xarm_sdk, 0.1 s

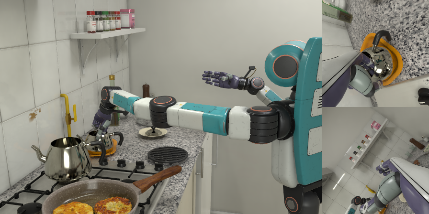R 612 -72 323, -5 98 17, 100 4 7, 93, tips 15 -10 122, 21 103 119, 4 105 123, -13 105 119, -28 101 98. L 711 486 82, -11 53 -84, -85 39 36, 22, tips 15 -30 121, 24 -67 123, 6 -68 122, -8 -29 69, -17 -30 61. Camera -703 993 616, 83 -49 -26, -51 -86 -1
right.set_servo_cartesian([612.1, -72.4, 323.0, 23.1, -79.1, -110.5])
right.set_gripper_position(850)
right.move_thumb(14.8, -9.7, 122.0)
right.move_index(21.3, 103.4, 119.1)
right.move_middle(3.9, 105.1, 122.9)
right.move_ring(-12.6, 105.4, 119.5)
right.move_little(-28.4, 101.5, 98.4)
left.set_servo_cartesian([711.4, 486.3, 82.2, 156.9, 24.1, -124.4])
left.set_gripper_position(205)
left.move_thumb(15.0, -30.3, 121.0)
left.move_index(23.7, -67.0, 122.8)
left.move_middle(5.5, -68.5, 122.1)
left.move_ring(-7.9, -28.7, 69.3)
left.move_little(-17.2, -30.2, 60.5)

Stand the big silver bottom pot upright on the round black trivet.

right.set_servo_cartesian([612.0, -72.5, 323.1, 23.3, -79.1, -110.7])
left.set_servo_cartesian([717.8, 479.1, 98.6, 158.2, 26.0, -123.9])
left.set_gripper_position(389)
left.move_thumb(15.0, -18.3, 122.1)
left.move_index(23.7, -77.0, 122.8)
left.move_middle(6.5, -80.5, 123.1)
left.move_ring(-8.7, -29.5, 73.7)
left.move_little(-17.2, -31.5, 68.0)
